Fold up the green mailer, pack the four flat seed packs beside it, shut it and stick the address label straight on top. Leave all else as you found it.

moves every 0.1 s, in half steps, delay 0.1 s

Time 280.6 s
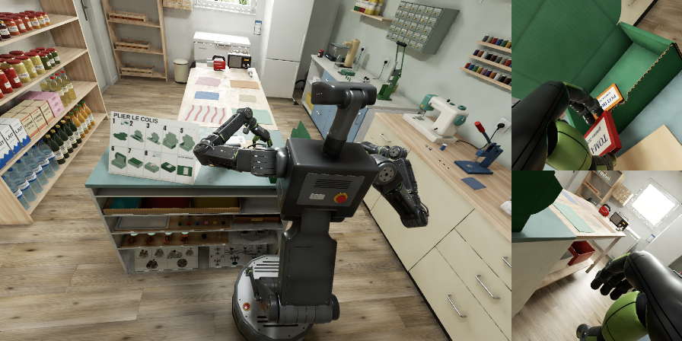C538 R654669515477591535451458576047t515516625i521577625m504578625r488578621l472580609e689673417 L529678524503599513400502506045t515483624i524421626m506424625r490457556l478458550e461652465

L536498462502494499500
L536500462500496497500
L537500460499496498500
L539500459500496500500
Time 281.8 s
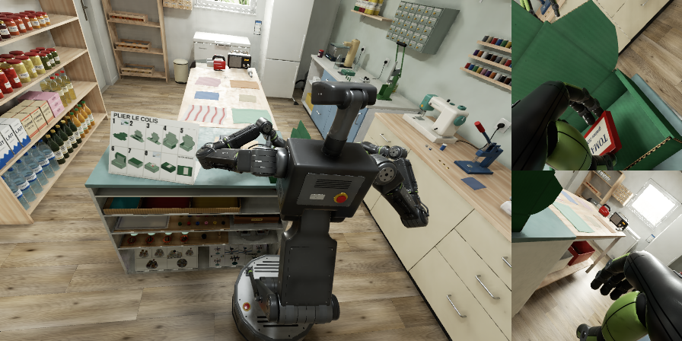C538 R655669515477591535451458576047t515516625i521577625m504578625r488578621l472580609e689673418 L552679503502599513400503493045t515483624i524421626m507424625r490457556l478458550e465658465

L521538487500494500500t502488499i498509499m500504499
L518546490500494500500
L515548493
L515546495500496500500
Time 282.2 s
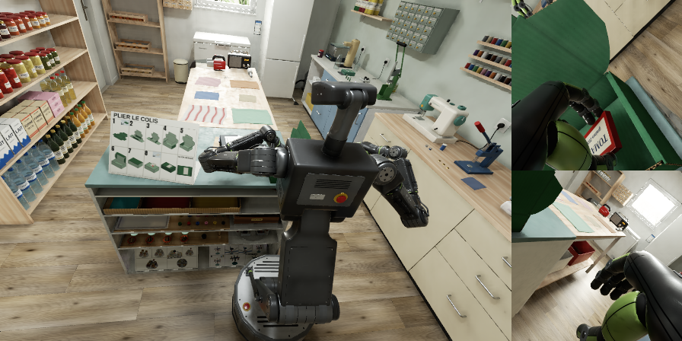C538 R655669515477591535451458576047t515516625i521577625m504578625r488578621l472580609e689673418 L557688501502599513401503489045t516483625i523421626m507424625r490457556l478458550e467664463

L512542498
L510542499
L506534500
L503524500
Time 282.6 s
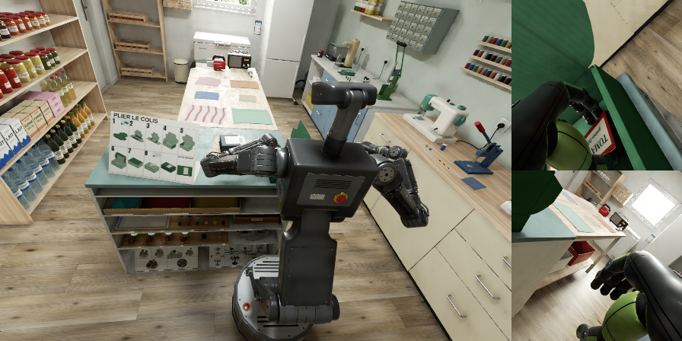C538 R655669515477591535451458576047t515516625i521577625m504578625r488578621l472580609e689673417 L559698501501599513401503488045t516483625i523422626m506424625r490457556l478458550e469668462

L500512500
L499502498t500488498i501505499m500509498
Lt500491498m500504499
Lt500497499i500505499m500499500l501500501
